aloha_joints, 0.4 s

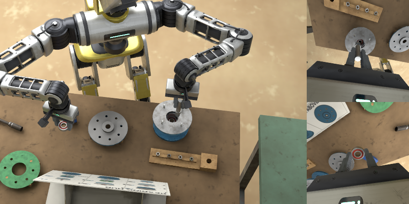R joints 91 66 -73 120 -81 105 -87, 361 -269 942, 0 0 -100, -60 -80 1, 39. L joints 102 39 -80 105 104 -104 45, 409 143 987, 0 0 -100, -39 -92 0, 16. Torso joints 312. Base. Camera 1249 -288 2466, -50 20 -84, 28 96 6
[1.784, 0.682, -1.400, 1.826, 1.813, -1.816, 0.790, 0.15, 1.584, 1.150, -1.275, 2.099, -1.406, 1.838, -1.525, 0.35, 0.312, 0.000, 0.000, 0.000]

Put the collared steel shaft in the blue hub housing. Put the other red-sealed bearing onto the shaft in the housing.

[1.777, 0.693, -1.431, 1.915, 1.819, -1.765, 0.860, 0.00, 1.680, 0.896, -1.335, 2.098, -1.340, 1.812, -1.419, 0.26, 0.307, 0.000, 0.000, 0.000]
